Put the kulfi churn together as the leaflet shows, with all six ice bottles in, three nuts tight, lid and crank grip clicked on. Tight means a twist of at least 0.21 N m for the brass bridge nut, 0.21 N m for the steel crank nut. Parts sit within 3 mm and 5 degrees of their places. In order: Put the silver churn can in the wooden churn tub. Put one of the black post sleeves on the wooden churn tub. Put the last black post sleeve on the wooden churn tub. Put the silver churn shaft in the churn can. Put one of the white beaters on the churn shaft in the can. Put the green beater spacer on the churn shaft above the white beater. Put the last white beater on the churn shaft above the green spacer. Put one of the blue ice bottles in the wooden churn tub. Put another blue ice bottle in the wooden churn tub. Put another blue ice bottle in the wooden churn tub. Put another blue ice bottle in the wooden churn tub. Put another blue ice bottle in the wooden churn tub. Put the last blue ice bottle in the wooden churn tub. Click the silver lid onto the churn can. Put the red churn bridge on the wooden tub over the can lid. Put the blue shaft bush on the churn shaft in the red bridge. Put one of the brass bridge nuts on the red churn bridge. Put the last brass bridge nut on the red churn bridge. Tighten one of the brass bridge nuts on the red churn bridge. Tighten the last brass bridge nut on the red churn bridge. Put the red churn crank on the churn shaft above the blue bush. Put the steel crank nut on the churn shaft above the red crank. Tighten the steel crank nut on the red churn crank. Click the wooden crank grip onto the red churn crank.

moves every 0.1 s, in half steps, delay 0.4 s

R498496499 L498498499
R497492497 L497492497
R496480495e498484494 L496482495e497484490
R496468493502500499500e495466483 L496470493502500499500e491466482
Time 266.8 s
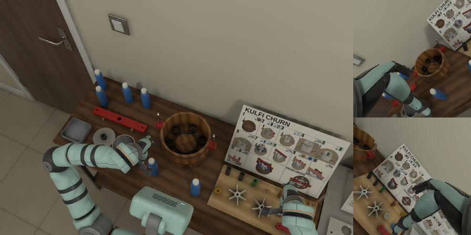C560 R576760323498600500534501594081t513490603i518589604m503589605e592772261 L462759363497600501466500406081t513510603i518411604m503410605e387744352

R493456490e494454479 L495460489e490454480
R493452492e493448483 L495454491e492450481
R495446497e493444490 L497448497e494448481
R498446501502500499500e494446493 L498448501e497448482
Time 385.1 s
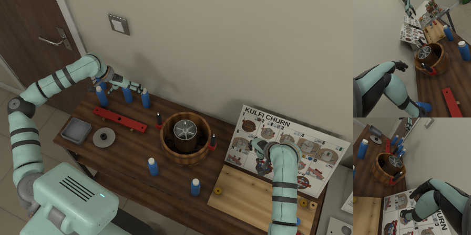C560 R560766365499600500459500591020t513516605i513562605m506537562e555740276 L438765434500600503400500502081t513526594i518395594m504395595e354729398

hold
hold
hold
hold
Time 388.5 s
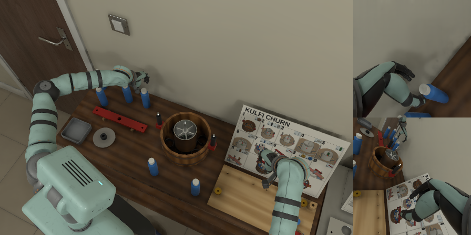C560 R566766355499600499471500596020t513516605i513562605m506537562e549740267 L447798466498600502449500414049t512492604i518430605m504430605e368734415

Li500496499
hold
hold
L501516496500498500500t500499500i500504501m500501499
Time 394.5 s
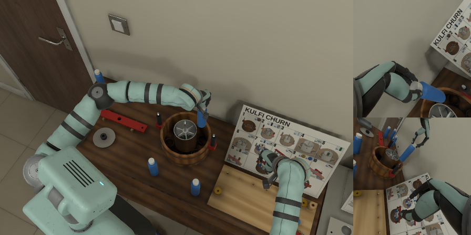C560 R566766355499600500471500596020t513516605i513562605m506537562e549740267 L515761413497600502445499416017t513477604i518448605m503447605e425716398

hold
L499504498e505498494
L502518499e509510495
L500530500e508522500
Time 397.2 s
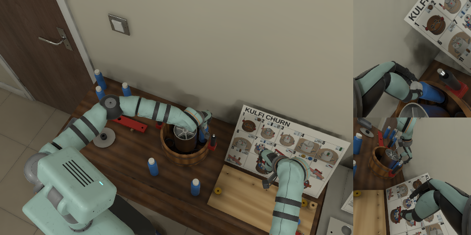C560 R566766355499600500471500596020t513516605i513562605m506537562e549740267 L517795412497600502445500417017t514477605i518448605m503447605e430734398

L496504499
L496504499
L496506499
L494506500
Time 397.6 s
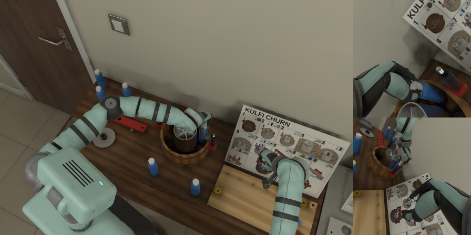C560 R566766355499600500471500596020t513516605i513562605m506537562e549740267 L517796412497600502445500417017t513477605i518448605m503447605e430735398

L496506499499500498500
L496504499
L496504499
L496504499502500499500
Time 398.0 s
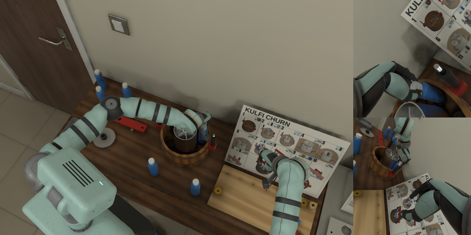C560 R566766355499600500471500596020t513516605i513562605m506537562e549740267 L516799412497600502445500417017t513477605i518448605m503447605e430736398

hold
hold
Lt500484495i499511496m501505498
Lt500493499i499505499m500502500
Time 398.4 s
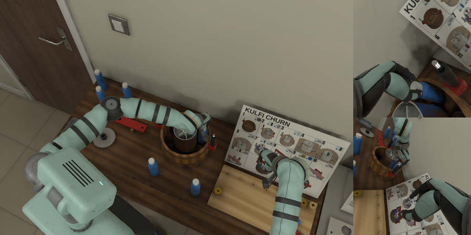C560 R566766355499600500471500596020t513516605i513562605m506537562e549740267 L516800412498600502445500417017t513477605i518448605m503447605e430737398

L498498501t500501500i500499500m500499500
Li500499500
L496496499t501501500i500498500m500498500
Lt500502500i500498500m500498500
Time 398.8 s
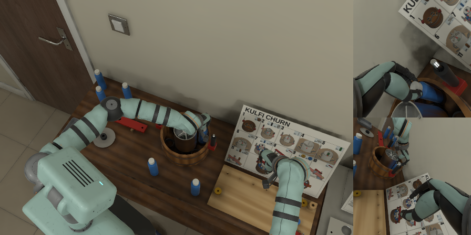C560 R566766355499600500471500596020t513516605i513562605m506537562e549740267 L516801412498600502445501417017t513477605i519448605m503447605e430737398

Lt500504500i500495500m500495500
Lt500509500i500489500m500490500
Lt500507500
hold
Lt500501500
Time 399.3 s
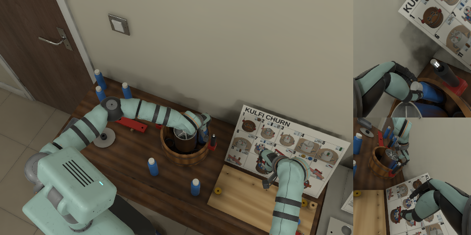C560 R566766355499600500471500596020t513516605i513562605m506537562e549740267 L516801412498600502445501417022t513480605i518445606m503445605e430737398

Li499500500m501499500
hold
hold
hold
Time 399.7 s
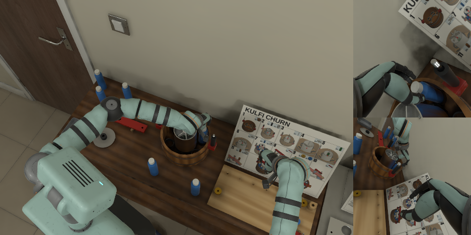C560 R566766355499600500471500596020t513516605i513562605m506537562e549740267 L516801412498600502445501417039t513487605i519435606m503435605e430737398

hold
L498496499
L498474499
L496446499e498468501
L487424504499498498500
L473412514500494500500
L453424531500494500500
L432446545500494500500
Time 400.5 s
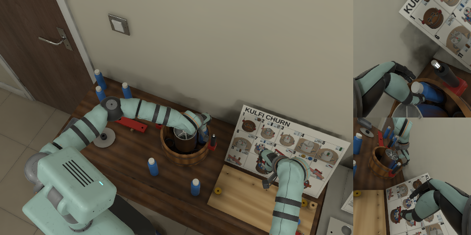C560 R566766355499600500471500596020t513516605i513562605m506537562e549740267 L516799412498600502445500417040t513487605i518435606m504434606e430736398

L420470555498492501500
L416490556499492502500
L415504552
L413512551500496500500e427500528
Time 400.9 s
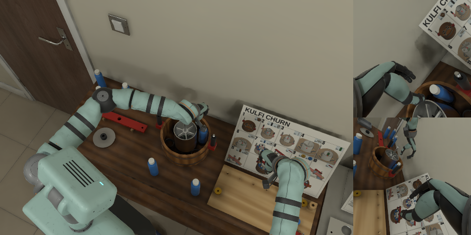C560 R566766355499600500471500596020t513516605i513562605m506537562e549740267 L511783416499600502447501415040t513487605i518435606m504434606e423726402

L411516553500494500500
L410518556499494502500
L413520553499494502500
L419520549
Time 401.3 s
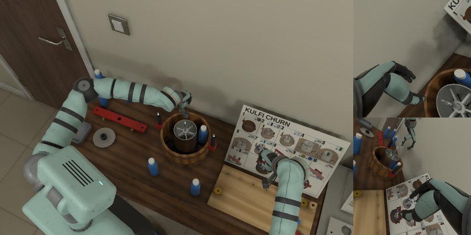C560 R566766355499600500471500596020t513516605i513562605m506537562e549740267 L494780427498600502451501413040t513487605i518435606m504434606e407723410

L422518548500496500500
L422516552500494500500
L418516555498494501500
L415518558500494500500
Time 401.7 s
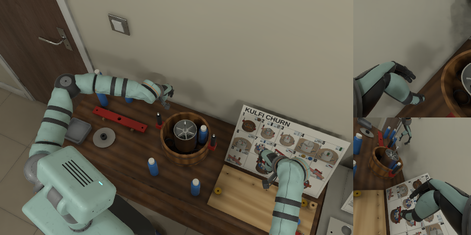C560 R566766355499600500471500596020t513516605i513562605m506537562e549740267 L475784439498600502455501411040t513487605i518435606m504434606e390724414

L415518558501494502500e448504494
L414514556501496502500e454500493
L416512554500496500500
L416514554500494500500
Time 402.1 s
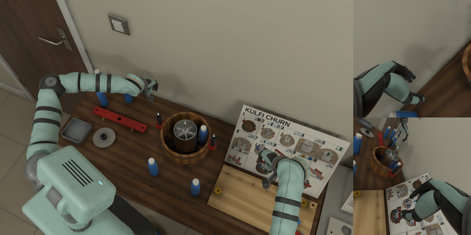C560 R566766355499600500471500596020t513516605i513562605m506537562e549740267 L458789451498600501458500409040t513487605i518435606m504434606e375726415

L425514549500494500500
L439512541500496500500
L457508529
L473504516
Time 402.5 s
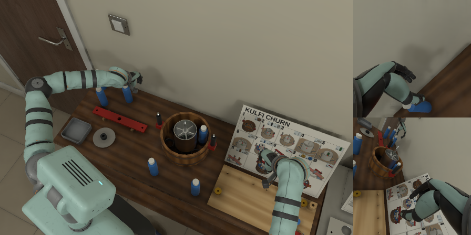C560 R566766355499600500471500596020t513516605i513562605m506537562e549740267 L439793464497600501461500408040t513487605i518435606m504434606e363727413

L485500506500498500500
hold
hold
hold
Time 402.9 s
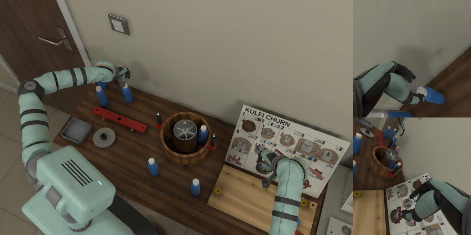C560 R566766355499600499471500596020t513516605i513562605m506537562e549740267 L425796473497600500464500407040t513487605i518435606m504434606e357729412

hold
L501498498
L503498497
hold
hold
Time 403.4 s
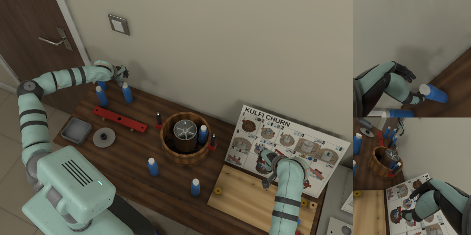C560 R566766355499600499471500596020t513516605i513562605m506537562e549740267 L424796474497600500465499406040t513487605i518435606m504434606e356729412

L497516497t500499500
L495536497
L494538500
L496530501502500499500
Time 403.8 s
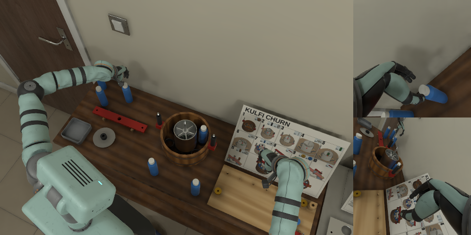C560 R566766355499600499471500596020t513516605i513562605m506537562e549740267 L424797474497600500465499406040t513487605i518435606m504434606e356729412

L498516501
hold
hold
Lt500496500i500504500m500503500
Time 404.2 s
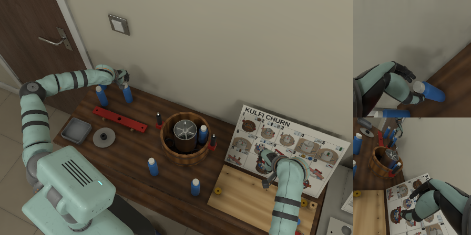C560 R566766355499600499471500596020t513516605i513562605m506537562e549740267 L423804475497600500465499406039t513487605i518435606m504434606e357732412

Lt500494500i500506500m500505500
Li500507500m500505500
Lt500494500i500507500m500506500
Lt500494500i500507500m500506500
Lt500494500i500507500m500506500
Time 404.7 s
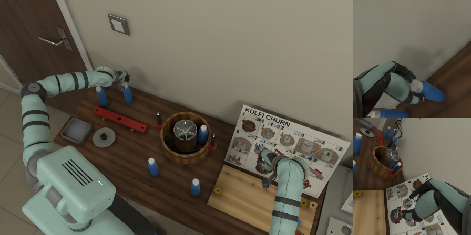C560 R566766355499600499471500596020t513516605i513562605m506537562e549740267 L423805475497600501465500406038t513486605i518435606m504435606e357733412

Lt500497499i500503499m500506499
Lt500500499m500506500
Lm500505500
Lt500498499m499500500
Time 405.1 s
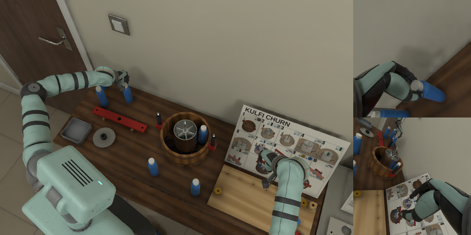C560 R566766355499600499471500596020t513516605i513562605m506537562e549740267 L423805475497600501465500406024t513479605i518444606m504442606e357733412

Lt500490498i500506499m500500499
Lt501483496i500509497m500502498
Lt502480494i499513496m500505497
hold
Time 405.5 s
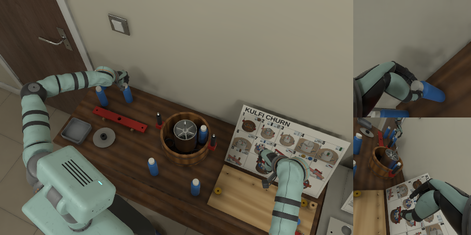C560 R566766355499600499471500596020t513516605i513562605m506537562e549740267 L423805475497600501465500406020t513480605i518445605m504448606e357733412

hold
hold
Lt502483495
hold
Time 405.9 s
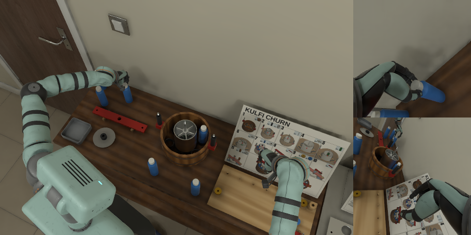C560 R566766355499600499471500596020t513516605i513562605m506537562e549740267 L423805475497600501465500406017t512477604i518446605m503448605e357733412

hold
L499478496500502500500
L504460493500506500500
L521446486500516500500
L539438478500524500500
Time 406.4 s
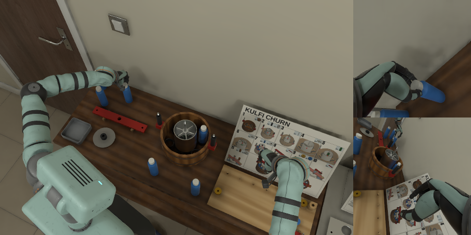C560 R566766355499600499471500596020t513516605i513562605m506537562e549740267 L423805475497600501465500406017t512477604i517445606m503448604e357733412

L556442469500530500500e520480504
L565452460500534500500e527484507
L575460451500534500500e531490507
L580462445500534500500
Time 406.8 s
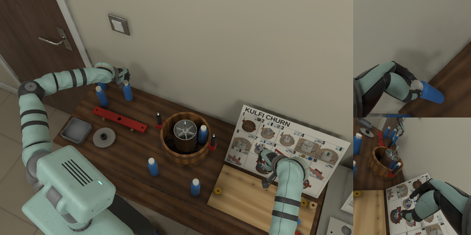C560 R566766355499600499471500596020t513516605i513562605m506537562e549740267 L427797473497600501457500410017t512477604i517445606m503449604e356730412

L582464445499534498500
L582468445499532498500
L586464445500532500500
L588460445500532500500
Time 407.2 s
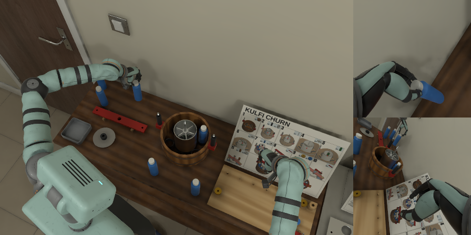C560 R566766355499600499471500596020t513516605i513562605m506537562e549740267 L445786463497600502433500426017t512477604i517445606m503449604e363726413

L589460447499532498500
L585464450499532498500
L583464450500532500500e572498497
L582464447500532500500e577496494
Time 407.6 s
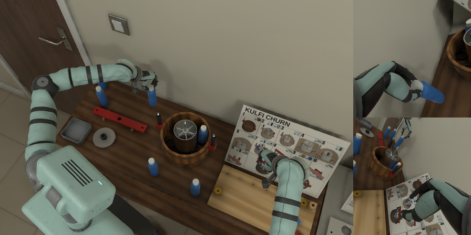C560 R566766355499600499471500596020t513516605i513562605m506537562e549740267 L462780452498600503419500442017t512477604i517445606m503449604e371726415

L583464448499530498500e578500489
L580468452499530498500i500514495m501504499e579504485
L575472457500528500500
L566476464502524499500
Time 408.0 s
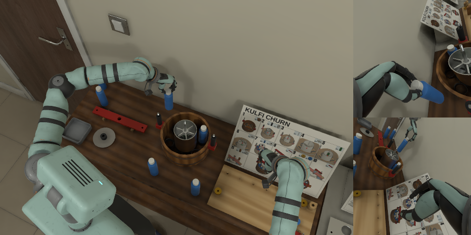C560 R566766355499600499471500596020t513516605i513562605m506537562e549740267 L481773441498600503407500464017t512477604i517445606m503449604e385725415

L546480472501518498500
L528486481499510498500
L510490491499504498500
L499494498
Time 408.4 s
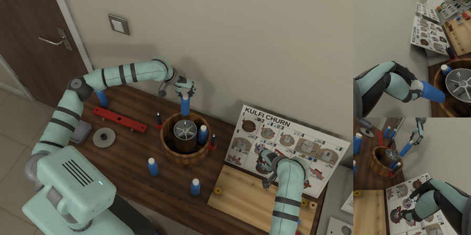C560 R566766355499600499471500596020t513516605i513562605m506537562e549740267 L499767431499600502401499485017t512477604i518446605m504449605e403725412

L496496499502500499500
hold
L498498499
L498516499
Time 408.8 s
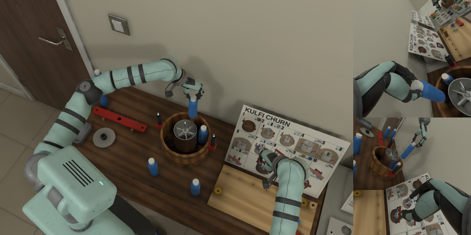C560 R566766355499600500471500596020t513516605i513562605m506537562e549740267 L505765428500600502400500492017t512477604i518446605m504449605e411726409

L497536497
L495556497
L495572497
L495582497
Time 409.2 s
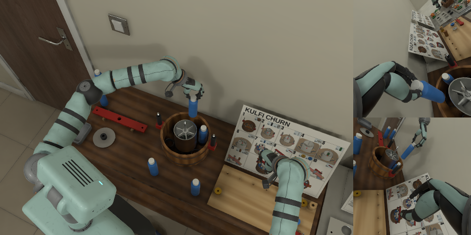C560 R566766355499600500471500596020t513516605i513562605m506537562e549740267 L506766428500600503400500492017t512477604i518446605m504449605e411726409

L496582495e504542501
L497566497e506534498
L496548499e505530496
L496524499t503482495e505518496
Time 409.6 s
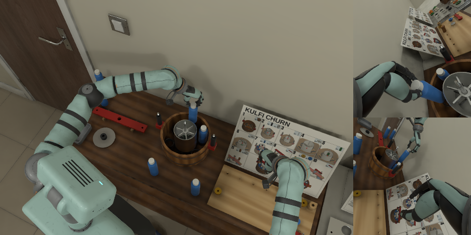C560 R566766355499600500471500596020t513516605i513562605m506537562e549740267 L506780427499600503400500492017t512477604i518446605m504449605e410732410

hold
hold
hold
hold
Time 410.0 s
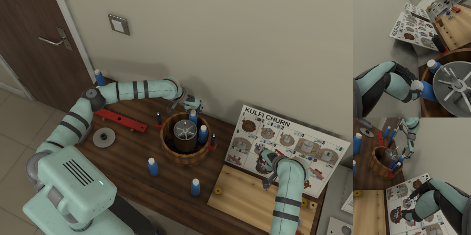C560 R566766355499600500471500596020t513516605i513562605m506537562e549740267 L506794427500600503400500492017t512477604i518446605m504449605e411740410

hold
L495496497
L493494498
hold
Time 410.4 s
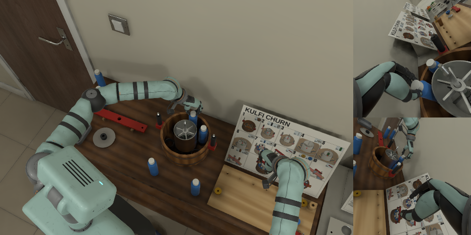C560 R566766355499600500471500596020t513516605i513562605m506537562e549740267 L505794427500600503400500492017t512477605i518446605m504449605e411740410

L496496499
hold
Lt504482494
L496498501
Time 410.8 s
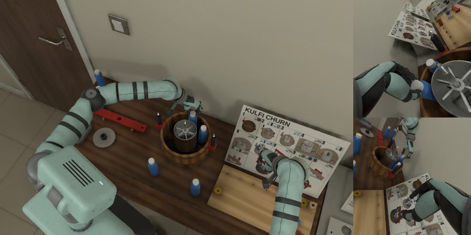C560 R566766355499600500471500596020t513516605i513562605m506537562e549740267 L505794427500600503400500492017t512477605i518446605m504449605e410740410

L496502501
L496506501
L498506501
L498506501
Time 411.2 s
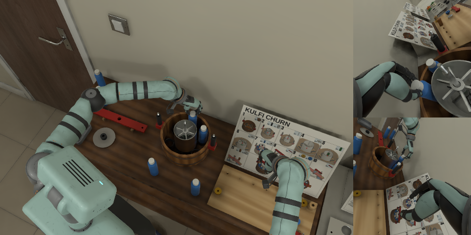C560 R566766355499600500471500596020t513516605i513562605m506537562e549740267 L505794427500600503400500492017t513477605i518446605m504449605e410740410

L496506501
L496506501499500498500
L496506499498500499500
L494506500
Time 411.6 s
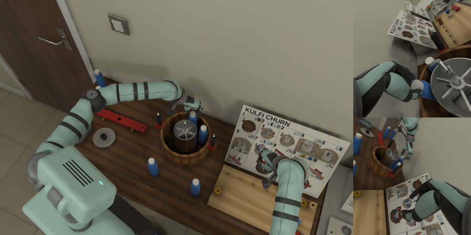C560 R566766355499600500471500596020t513516605i513562605m506537562e549740267 L505797428500600503400500492017t514477604i518446605m504449605e411742410

L494506502
L496506501499500498500
L496506499
L495504497
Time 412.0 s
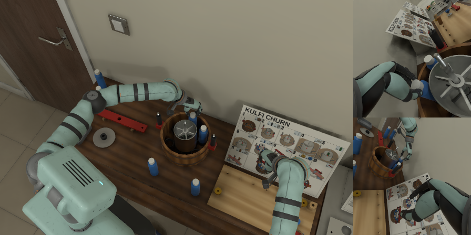C560 R566766355499600500471500596020t513516605i513562605m506537562e549740267 L505799428500600502400500492017t514477604i518446605m504449605e411743410

hold
hold
L496498499t501485496i499513496m500503499
Lt501494499i499505499m500501500
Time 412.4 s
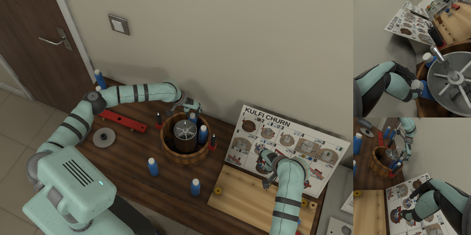C560 R566766355499600500471500596020t513516605i513562605m506537562e549740267 L505801429501600501400501492017t514477604i518445605m504449605e410745410

L498496501t500501500i500499500m500499500
Li500499500m500499500
Lt500501500i500498500m500498500
Lt500502500i500498500m500497500
Lt500504500i500496500m500495500
Lt500510499i500491499m500489500
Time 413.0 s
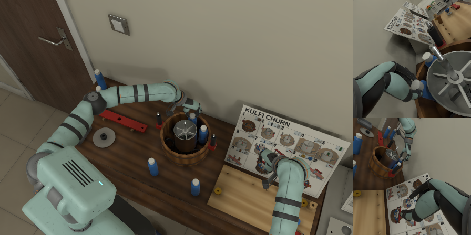C560 R566766355499600500471500596020t513516605i513562605m506537562e549740267 L505801429501600501400501492020t514478605i518444606m504448605e410745410

Lt500507499m500490500
Lt499505500m500492500
Li499498500
hold
hold
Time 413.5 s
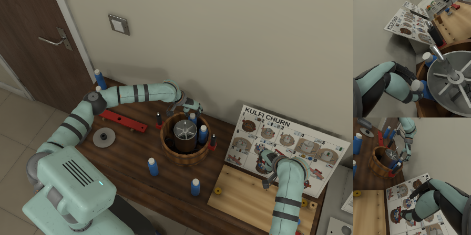C560 R566766355499600500471500596020t513516605i513562605m506537562e549740267 L505801429501600501400501492029t513483605i518439606m503442605e411745410

Lt500499500
hold
L496476499
L495448497
L493422492498496501500
L488404487498492501500
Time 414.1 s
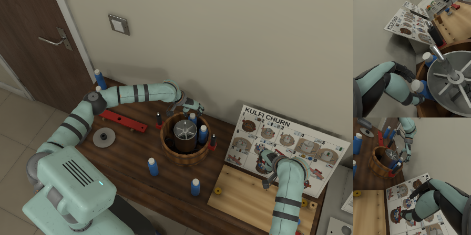C560 R566766355499600500471500596020t513516605i513562605m506537562e549740267 L505801429501600502400501492041t513488605i517434605m503434605e411745410

L476408474500490500500e473434508
L461420459500490500500
L446444445500490500500
L437472433501490502500
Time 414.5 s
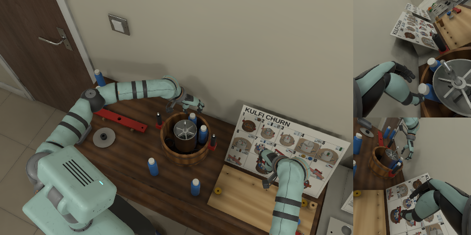C560 R566766355499600499471500596020t513516605i513562605m506537562e549740267 L504792428501600501400501491040t513487605i517434605m503434605e409740411

L433494428499490502500
L432506424498492501500
L433512422498494501500
L435516421499492502500
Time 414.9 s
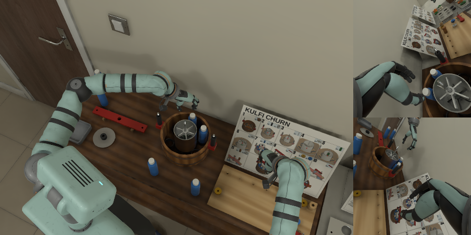C560 R566766355499600500471500596020t513516605i513562605m506537562e549740267 L497775420501600502401501483040t513487605i517434605m503434605e399726413

L436520419499492502500
L437524421499492502500
L436530425499492502500
L437536429501492502500
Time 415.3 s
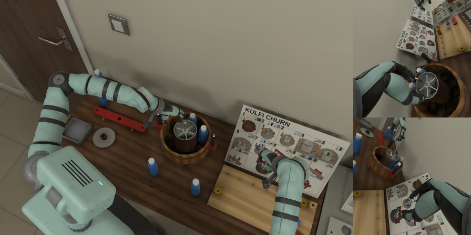C560 R566766355499600500471500596020t513516605i513562605m506537562e549740267 L483776404501600503403501477040t513487605i517434605m503434605e387720414

L447548441501492502500
L460556456499492502500
L474554470498494501500
L487546485500496500500e512532507
